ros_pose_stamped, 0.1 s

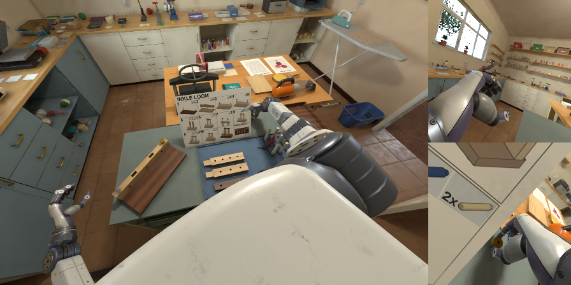R 509 -688 894, 2 -1 -100, 91 -41 2, 10, tips 15 29 124, 15 64 125, 7 44 66, -9 41 58, -21 40 53. L 581 290 1006, 68 -67 -31, -70 -46 -55, 46, tips 15 -16 124, 20 -77 125, 4 -77 125, -13 -78 121, -28 -80 109. Base. Camera 107 -44 1611, 45 -34 -83, -61 -79 0
right_pose: {position: {x: 0.5094, y: -0.6883, z: 0.8936}, orientation: {x: 0.840, y: 0.542, z: 0.005, w: 0.010}}
right_gripper: {position: 0.0099}
right_thumb: {thumb_x: 0.0152, thumb_y: 0.0292, thumb_z: 0.1241}
right_index: {index_x: 0.0151, index_y: 0.0645, index_z: 0.1252}
right_middle: {middle_x: 0.0065, middle_y: 0.0437, middle_z: 0.0660}
right_ring: {ring_x: -0.0095, ring_y: 0.0407, ring_z: 0.0579}
right_little: {little_x: -0.0212, little_y: 0.0401, little_z: 0.0528}
left_pose: {position: {x: 0.5809, y: 0.2900, z: 1.0063}, orientation: {x: 0.621, y: -0.519, z: 0.585, w: 0.049}}
left_gripper: {position: 0.0461}
left_thumb: {thumb_x: 0.0150, thumb_y: -0.0162, thumb_z: 0.1243}
left_index: {index_x: 0.0205, index_y: -0.0771, index_z: 0.1255}
left_middle: {middle_x: 0.0038, middle_y: -0.0774, middle_z: 0.1250}
left_ring: {ring_x: -0.0127, ring_y: -0.0777, ring_z: 0.1212}
left_little: {little_x: -0.0275, little_y: -0.0802, little_z: 0.1088}
base: {forward: 0.0000, left: 0.0000, turn_left: 0.000}

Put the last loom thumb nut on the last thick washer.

right_pose: {position: {x: 0.4903, y: -0.6789, z: 0.9223}, orientation: {x: 0.840, y: 0.542, z: 0.005, w: 0.010}}
right_gripper: {position: 0.0000}
right_thumb: {thumb_x: 0.0161, thumb_y: 0.0393, thumb_z: 0.1216}
right_index: {index_x: 0.0164, index_y: 0.0550, index_z: 0.1225}
right_middle: {middle_x: 0.0065, middle_y: 0.0436, middle_z: 0.0643}
right_ring: {ring_x: -0.0095, ring_y: 0.0413, ring_z: 0.0570}
right_little: {little_x: -0.0211, little_y: 0.0408, little_z: 0.0511}
left_pose: {position: {x: 0.5807, y: 0.2901, z: 1.0065}, orientation: {x: 0.621, y: -0.519, z: 0.585, w: 0.049}}
left_gripper: {position: 0.0463}
left_thumb: {thumb_x: 0.0149, thumb_y: -0.0163, thumb_z: 0.1243}
left_middle: {middle_x: 0.0038, middle_y: -0.0777, middle_z: 0.1252}
left_ring: {ring_x: -0.0128, ring_y: -0.0774, ring_z: 0.1212}
left_little: {little_x: -0.0278, little_y: -0.0799, little_z: 0.1096}
base: {forward: 0.0001, left: 0.0001, turn_left: 0.000}
